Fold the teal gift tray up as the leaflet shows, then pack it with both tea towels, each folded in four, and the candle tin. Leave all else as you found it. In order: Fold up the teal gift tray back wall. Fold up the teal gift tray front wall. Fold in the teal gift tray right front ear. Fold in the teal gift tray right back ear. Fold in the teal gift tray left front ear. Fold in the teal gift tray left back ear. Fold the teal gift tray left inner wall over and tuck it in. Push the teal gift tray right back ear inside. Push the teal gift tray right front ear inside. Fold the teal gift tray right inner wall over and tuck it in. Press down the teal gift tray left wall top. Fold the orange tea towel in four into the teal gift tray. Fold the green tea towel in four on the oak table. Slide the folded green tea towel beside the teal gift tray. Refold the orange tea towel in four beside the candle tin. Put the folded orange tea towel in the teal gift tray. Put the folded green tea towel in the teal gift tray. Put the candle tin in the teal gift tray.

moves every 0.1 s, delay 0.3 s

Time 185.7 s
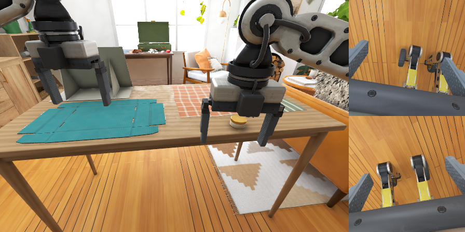C530 R534555311500600500600500492110e597525286 L449541328500600500600500492110e400518286 E505530

hold
E509501
E533503
E567505
E599508
E622510
E630511
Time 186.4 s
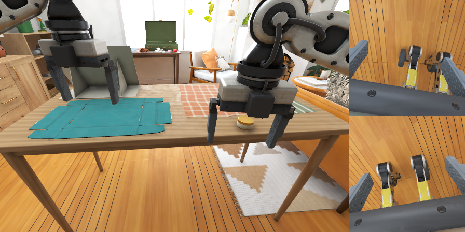C531 R540555309500600500599500484110e601525279 L457541332500600500599500484110e405517294 E509531

E622510
E598508
E563505
hold
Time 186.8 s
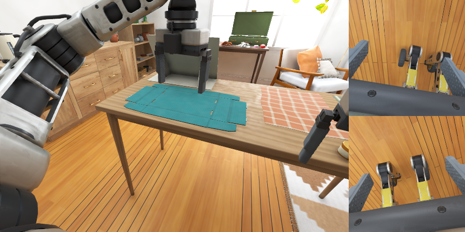C533 R576554280500600500579500438110e614524224 L515539341500600500579500438110e451516333 E538533

hold
hold
hold
hold
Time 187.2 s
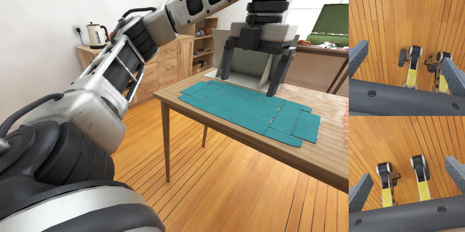C534 R588554258500600500559500419110e610523194 L546539333500600500559500419110e482516343 E554534

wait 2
E487507
E461521
E427539
E395555
E373566
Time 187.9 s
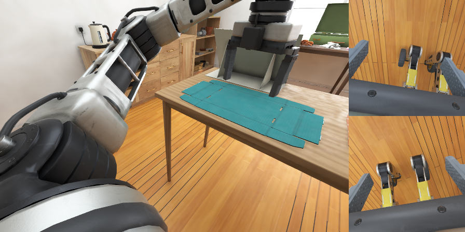C535 R588554258500600500559500419110e610523194 L546539333500600500559500419110e482516343 E554535

E365571
E371568
E393557
E426539
